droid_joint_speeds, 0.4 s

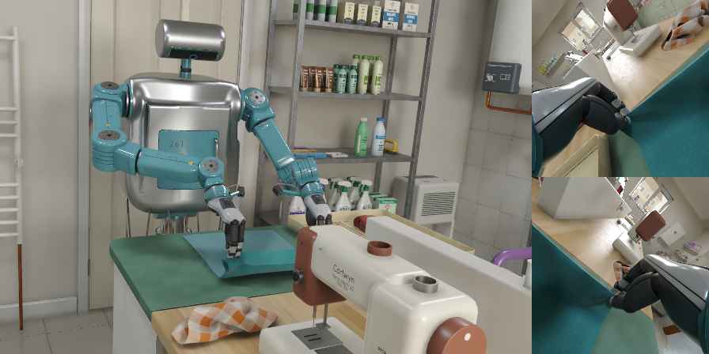R joints 75 14 -85 76 23 -65 75, 637 -40 937, 22 1 -97, 97 1 22, 1, tips 13 33 124, 22 48 125, 3 48 125. L joints 43 18 -27 86 12 -66 25, 641 199 937, 22 0 -98, -98 3 -22, 1, tips 15 -37 123, 21 -54 125, 5 -52 126. Torso joints 342. Base. Camera 1829 -559 1417, -88 43 -21, 43 90 7

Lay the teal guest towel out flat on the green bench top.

[0.00, 0.01, 0.00, 0.05, -0.02, -0.04, 0.02, 1.00, 0.000, 0.000, 0.000, 0.000, 0.000, 0.000, 0.000, 0.000, 0.000, -0.02, 0.02, 0.00, 0.05, -0.01, -0.01, 0.01, 1.00, 0.000, 0.000, 0.000, 0.000, 0.000, 0.000, 0.000, 0.000, 0.000, 0.000, 0.000, 0.000, 0.000]
